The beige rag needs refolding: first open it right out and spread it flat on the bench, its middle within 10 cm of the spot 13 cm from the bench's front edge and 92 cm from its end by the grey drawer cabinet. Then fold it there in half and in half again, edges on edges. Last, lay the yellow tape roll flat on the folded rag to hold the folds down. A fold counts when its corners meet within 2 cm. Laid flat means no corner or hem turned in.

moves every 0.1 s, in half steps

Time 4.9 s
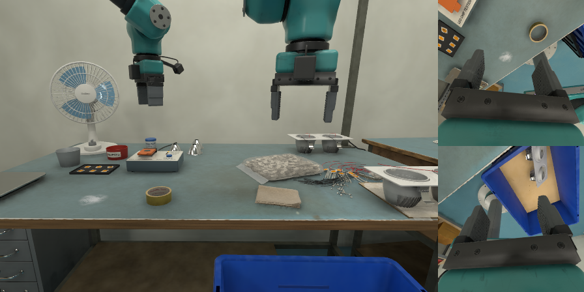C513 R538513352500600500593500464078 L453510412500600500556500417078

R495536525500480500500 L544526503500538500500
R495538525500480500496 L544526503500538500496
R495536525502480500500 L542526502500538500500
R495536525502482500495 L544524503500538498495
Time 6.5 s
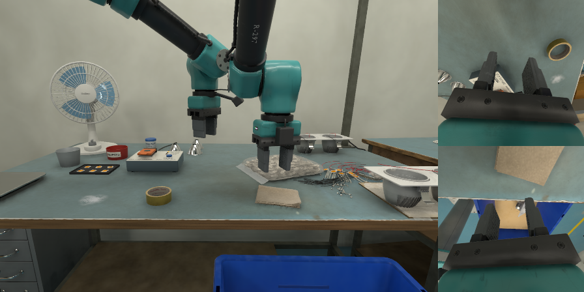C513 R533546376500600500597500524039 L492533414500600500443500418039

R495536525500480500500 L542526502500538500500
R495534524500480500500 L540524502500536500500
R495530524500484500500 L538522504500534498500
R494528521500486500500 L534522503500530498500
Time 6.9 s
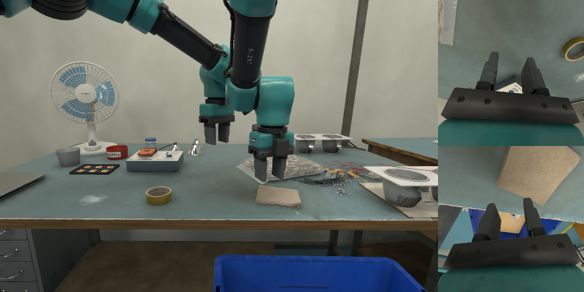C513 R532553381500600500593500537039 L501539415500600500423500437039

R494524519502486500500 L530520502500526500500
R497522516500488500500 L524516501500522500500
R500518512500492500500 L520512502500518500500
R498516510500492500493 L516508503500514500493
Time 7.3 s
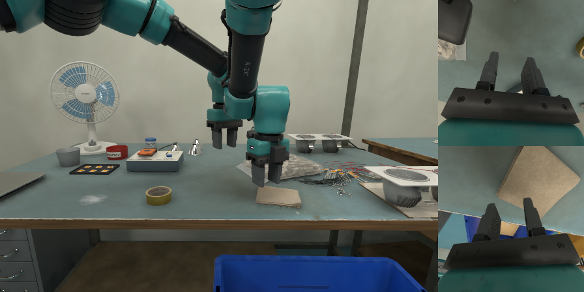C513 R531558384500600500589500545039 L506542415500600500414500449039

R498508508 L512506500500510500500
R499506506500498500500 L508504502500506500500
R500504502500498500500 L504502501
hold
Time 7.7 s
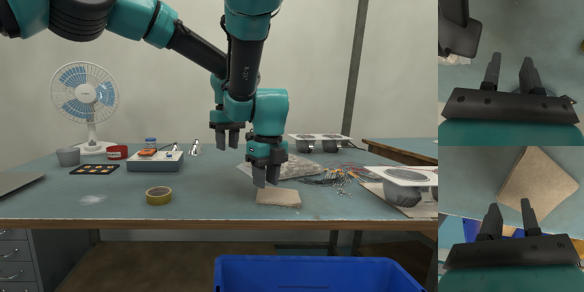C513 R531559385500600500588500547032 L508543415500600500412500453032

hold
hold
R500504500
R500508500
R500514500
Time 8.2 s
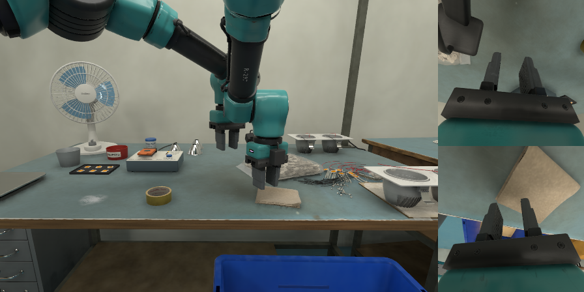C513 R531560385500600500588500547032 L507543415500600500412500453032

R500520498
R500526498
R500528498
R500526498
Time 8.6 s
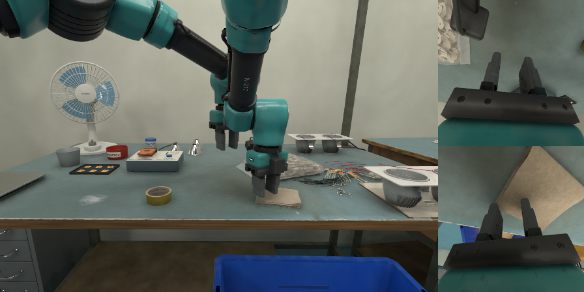C513 R531566385500600500588500547032 L507543415500600500412500453032

R500524498
R500518500
R500510500
R500504500
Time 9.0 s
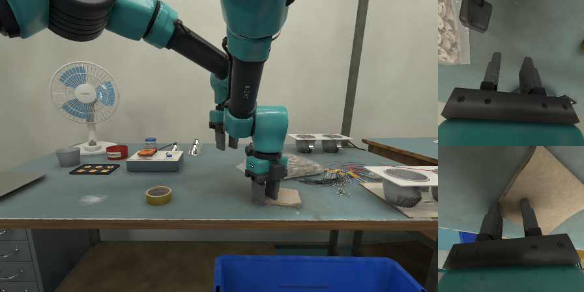C513 R531569385500600500588500547032 L507543415500600500412500453032

hold
hold
R502500500500500500495
R504500501500500500490
R505502503
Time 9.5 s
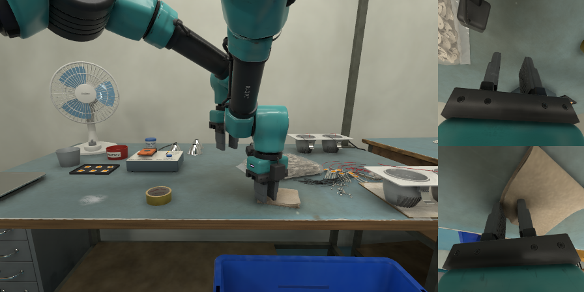C513 R532569385500600500588500547022 L508543415500600500412500453032

R505502503500500500497
hold
R504500503
hold
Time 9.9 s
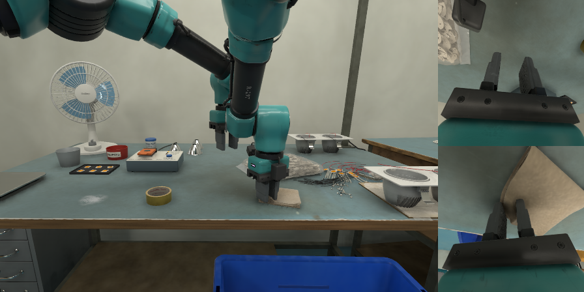C513 R533569385500600500588500547019 L507543415500600500412500453032

R502502500
hold
R500502500500500500504
R500500500500500500496
R502500500
R504500501500500500490
R505500503500500500490
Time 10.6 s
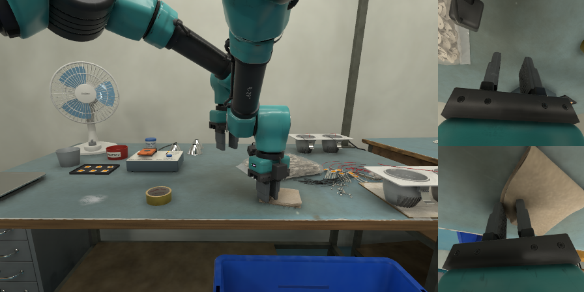C513 R533569385500600500588500547019 L508543415500600500412500453032

R504500503500500500490
R502500500500500500497
hold
hold
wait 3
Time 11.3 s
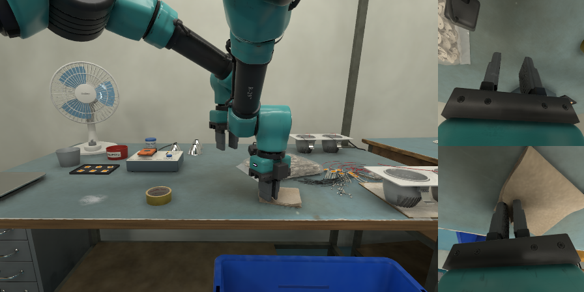C513 R534569386500600500588500547011 L507543415500600500412500453032

R502500500500500500497
R504500503500500500495
R504500503
R504500503
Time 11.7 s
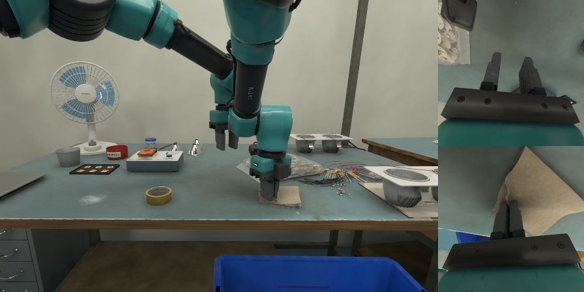C513 R534568386500600500588500547003 L507543415500600500412500453032

hold
R502500500
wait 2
R500500500500500500495
hold
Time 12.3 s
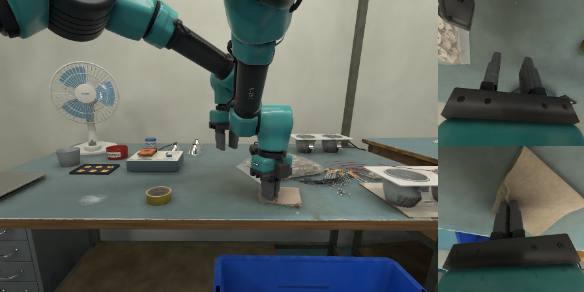C513 R535568386500600500588500547003 L507543415500600500412500453032

hold
hold
hold
R502498502
R502494502
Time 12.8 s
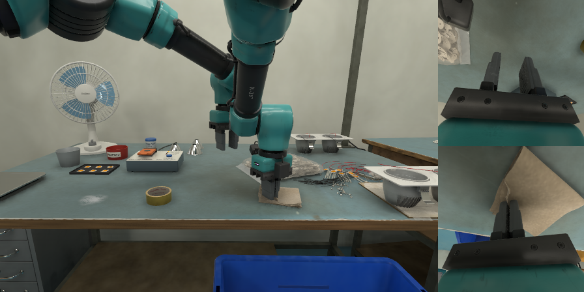C513 R535568387500600500588500547003 L508543415500600500412500453032

R504486503
R507480504
R507478504
R505480503
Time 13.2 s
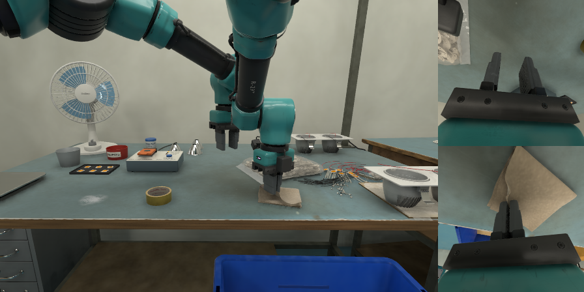C513 R536564387500600500588500547003 L507543415500600500412500453032

R505484503
R504490501
hold
hold
hold
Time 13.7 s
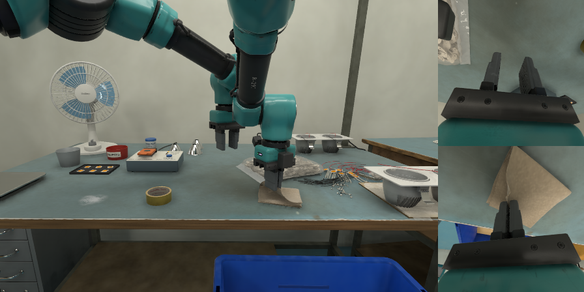C513 R537562387500600500588500547003 L508543415500600500412500453032

R502500500500502502500
hold
R504500501501506506500
R505498503500510510500
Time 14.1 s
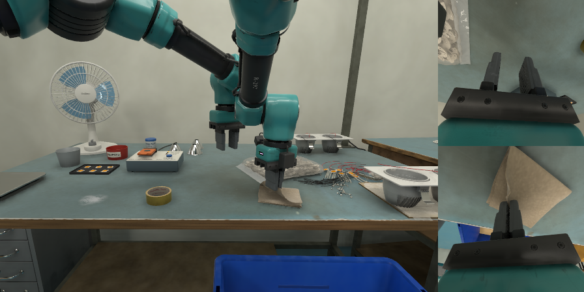C513 R537562387496600500590503544003 L508543415500600500412500453032

R508498502499512514500
R508498502499514516500
R510498502500518518500
R512498502500520522500
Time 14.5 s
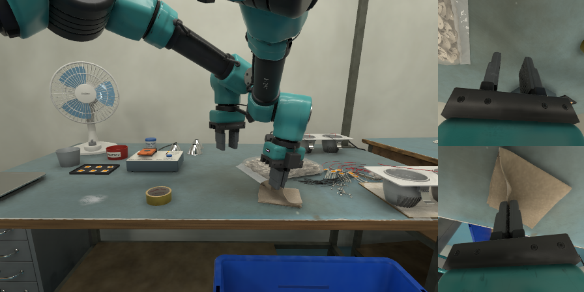C513 R539562388484599501593515533003 L507543415500600500412500453032

R514498503499524524500
R516498503499526526500
R514498503499524526500
R514496503501524527500
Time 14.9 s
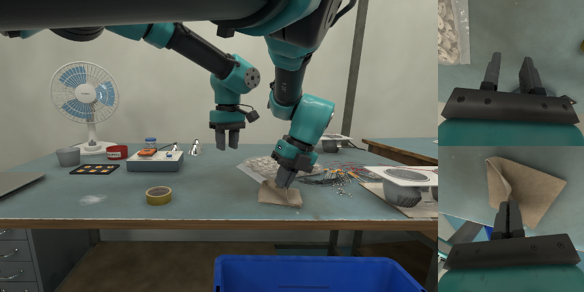C513 R542561388468595504593531517003 L508543415500600500412500453032

R513496505501524527500 L502502498
R516498503498526528500 L505502495
R514498503499524526500 L508504489
R516498503499524526500 L511506486
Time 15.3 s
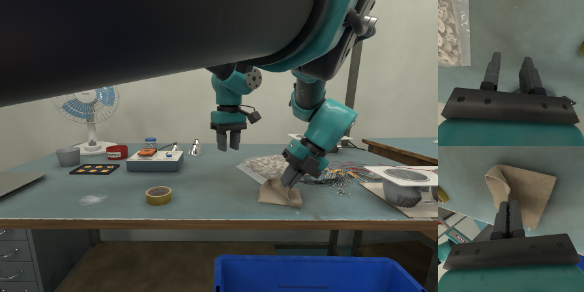C513 R545560389449585513586551498003 L509543414500600500412500453032

R514496503499524526500 L516510481500502500500
R514498503499524526500 L521514478
R514498503501524527500 L524516470
R514498503502522523500 L527518469
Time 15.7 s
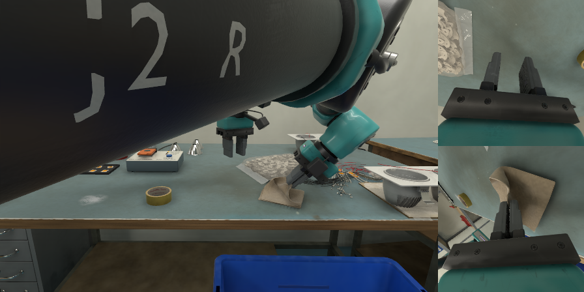C513 R549560390437574522573567483003 L513546408500600500411500453032

R512498502500520520500 L532520464
R510498502498518518500 L536524460
R506498501499514514500 L535524458
R505498503500510510500 L535524458
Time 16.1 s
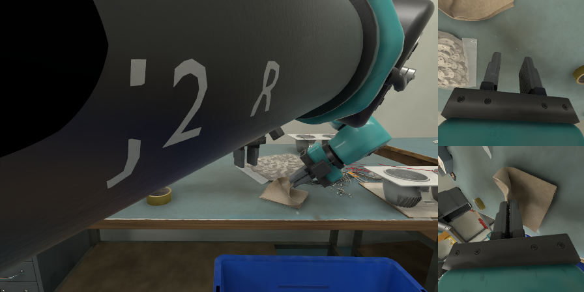C513 R550559391432567529562574475003 L520551401500600500411500454032

R506500501500506508500 L535524458
R502502500501504506500 L535524460
R500500500 L532522464
L529518467
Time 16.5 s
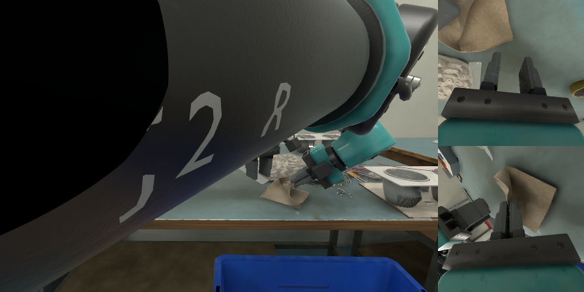C513 R551559391430564532558577474003 L528556392500600500411500454032

L525518468
L522512474
L518510481
L513510484
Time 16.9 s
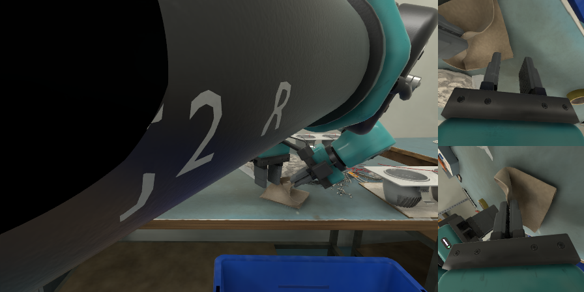C513 R551559391430564532558577474003 L533559386500600500411500454032

L508506489
L505504493
hold
hold
hold
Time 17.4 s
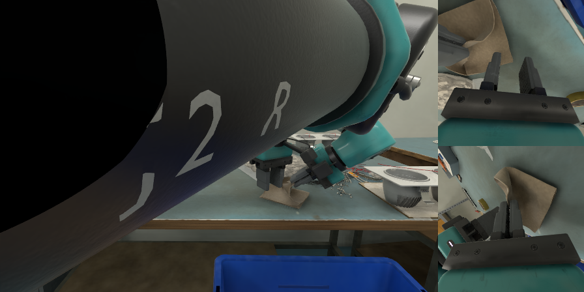C513 R551559391430564532558577474003 L534560385500600500411500454032

L502502502
L501506504
L502512511
L501518515
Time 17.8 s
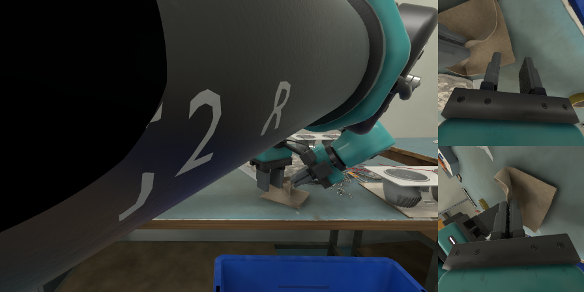C513 R551559391430564532558577474003 L534562386500600500411500454032

L502524519
L504526523
L504524521
L503520517
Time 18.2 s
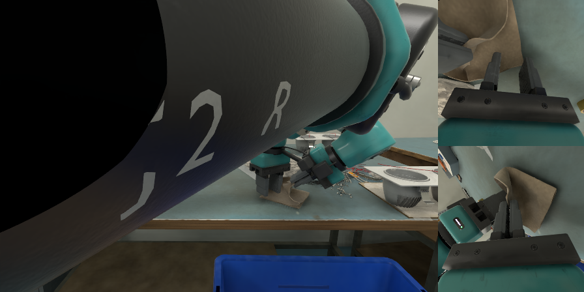C513 R551559391430564532558577474003 L535567391500600500411500453032

L502514511
L500508508
hold
L500502502
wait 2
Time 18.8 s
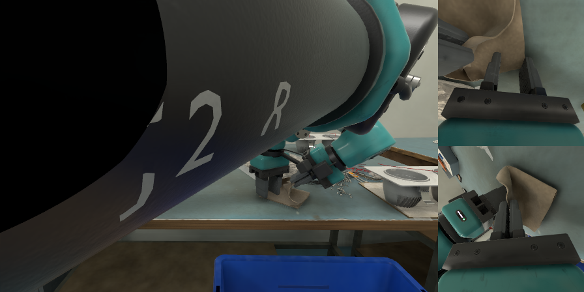C513 R551559391430564532558577474003 L535569392500600500411500454032

hold
L502500500500500500495
L504502501500500500490
L504502501500500500490
L504502503
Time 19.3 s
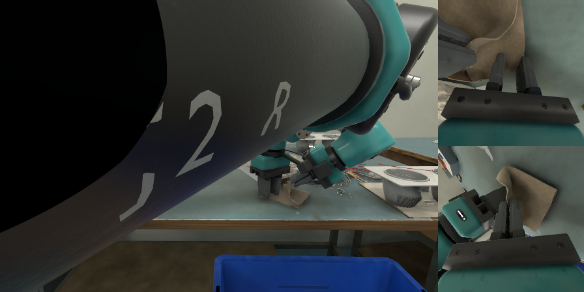C513 R551559391430564532558577474003 L536569392500600500411500454022

hold
hold
L500500500
hold
L502500500500500500497
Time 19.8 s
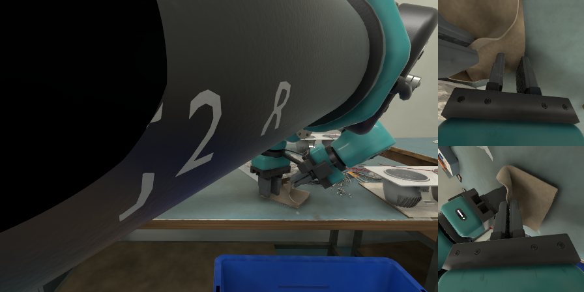C513 R551559391430564532558577474003 L536569392500600500411500454022

hold
L504500501500500500496
L504500501
L504500501500500500496
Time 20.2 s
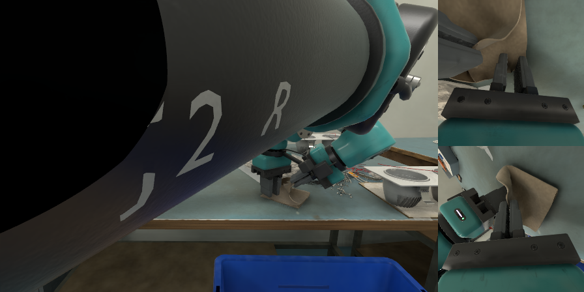C513 R551559391430564532558577474003 L536569393500600500411500454015

L504500503
L504502503500500500497
L504502503
L504500503500500500495
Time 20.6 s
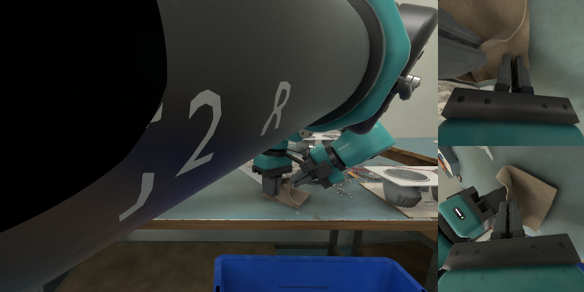C513 R551559391430564532558577474003 L537569393500600500411500454007

L505500503
L506502501
L504500501
hold
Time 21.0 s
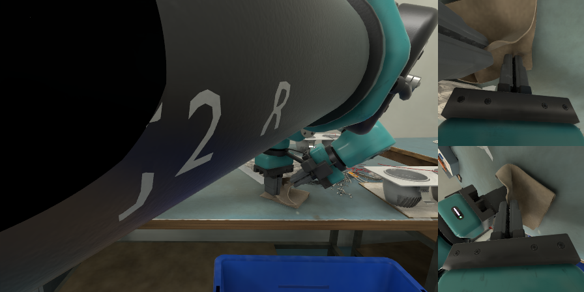C513 R551559391430564532558577474003 L538569394500600500411500454002

hold
hold
R500498500 L498500500
R500496502500502500500 L496498501500498498500
R498494502500504500500 L491494502500496498500
